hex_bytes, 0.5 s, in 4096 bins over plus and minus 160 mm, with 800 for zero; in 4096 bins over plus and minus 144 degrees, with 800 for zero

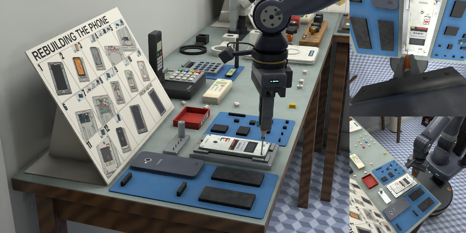R 178 440 996, -1 100 0, -4 0 100, 13. Base. Camera 537, -1 39 92, 100 2 0

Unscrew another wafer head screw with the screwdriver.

81481D7FF8017FD4B0FFF800800800
